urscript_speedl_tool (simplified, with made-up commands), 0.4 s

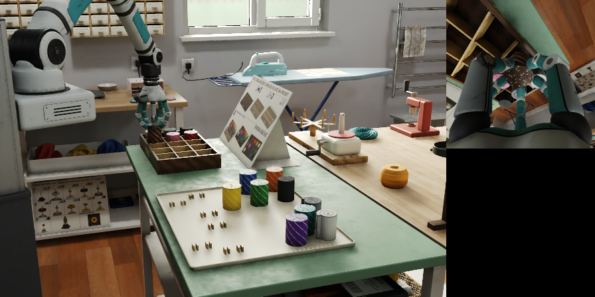R -266 480 1957, 0 100 0, -16 0 99, 47, tips 0 -31 146, 28 -9 146, 18 25 146, -19 27 146, -31 -10 147. Base. Camera 1396, 0 28 96, 100 1 0

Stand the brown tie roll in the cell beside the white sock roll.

speedl(in_tool([0.001, 0.000, 0.041, 0.00, 0.00, 0.00]), a=5)
rq_move(203)
set_thumb([0.000, 0.000, 0.000])
set_index([0.000, 0.000, 0.000])
set_middle([-0.001, 0.003, 0.001])
set_ring([0.000, -0.003, 0.000])
set_little([0.000, 0.003, 0.000])
set_base([0.000, 0.000, 0.000])
